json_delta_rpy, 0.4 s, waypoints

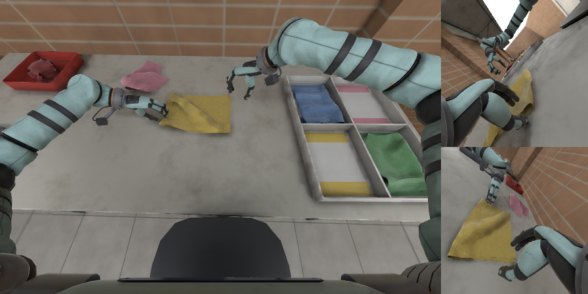R 571 -58 102, -7 9 -99, 57 82 4, 44, tips 12 11 104, 18 67 105, 3 68 105. L 536 219 22, 4 -42 -90, -8 90 -43, 30, tips 13 -18 104, 17 -61 105, 3 -61 105. Base. Head 0 49. Camera 192 1 450, 46 0 -89, 0 -100 0

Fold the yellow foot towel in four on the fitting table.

{"right": {"position": {"x": -0.2, "y": 0.1, "z": -0.1}, "grip": 0.55, "thumb": {"thumb_x": 0.1, "thumb_y": -0.3, "thumb_z": 0.0}, "middle": {"middle_x": 0.0, "middle_y": 0.1, "middle_z": 0.0}}, "left": {"position": {"x": -9.4, "y": -7.5, "z": -0.4}, "rotation": {"roll": 0.0, "pitch": 0.1, "yaw": 0.0}, "thumb": {"thumb_x": 0.1, "thumb_y": -0.6, "thumb_z": 0.1}, "index": {"index_x": 0.0, "index_y": 0.2, "index_z": 0.2}, "middle": {"middle_x": 0.0, "middle_y": 0.4, "middle_z": 0.2}}, "base": {"forward": 0.0, "left": 0.2, "turn_left": 0.0}}
